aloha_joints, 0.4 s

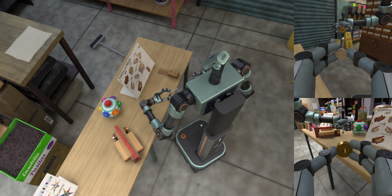R joints -19 15 105 105 -83 -5, 322 -76 190, 5 100 0, 100 -5 -1, 19, tips 0 -18 144, 12 19 146, -12 18 145. L joints -13 28 94 117 -91 -10, 334 155 190, -5 -100 0, -100 5 0, 14, tips 0 15 144, 12 -15 146, -12 -16 146. Torso joints 800. Base. Camera -444 600 1845, 45 -14 -88, -49 -87 -11
[-0.225, 0.484, 1.645, 2.050, -1.586, -0.166, 0.11, 0.000, 0.015, 0.144, 0.012, -0.015, 0.146, -0.012, -0.016, 0.146, -0.335, 0.267, 1.825, 1.835, -1.454, -0.086, 0.15, 0.000, -0.018, 0.144, 0.012, 0.019, 0.146, -0.012, 0.018, 0.145, 0.800, 0.000, 0.000, 0.000]

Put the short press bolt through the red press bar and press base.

[-0.225, 0.484, 1.644, 2.051, -1.586, -0.166, 0.00, 0.000, -0.008, 0.133, 0.012, 0.005, 0.137, -0.012, 0.005, 0.137, -0.335, 0.267, 1.826, 1.834, -1.454, -0.086, 0.03, 0.000, 0.005, 0.134, 0.012, -0.001, 0.138, -0.012, 0.000, 0.138, 0.800, -0.078, 0.100, 0.022]
